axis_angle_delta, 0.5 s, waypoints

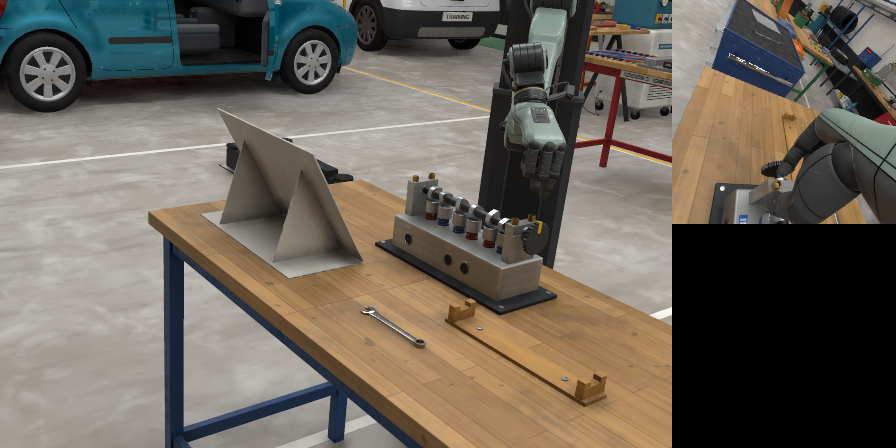R 731 11 1088, 1 0 -100, 94 35 1, 10, tips 19 35 148, 21 77 150, 8 52 89, -13 49 80. Base. Camera 2314 -58 1549, -92 -20 -35, -23 97 7

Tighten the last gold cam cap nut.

position: -7.7 3.8 0.8; rotation: 0.05 0.13 -0.99 3.4; gripper: 1.0; thumb: 0.0 0.0 0.0; index: 0.0 0.0 0.0; middle: 0.0 0.0 0.0; ring: 0.0 0.0 0.0
base: 0.0 0.0 0.0
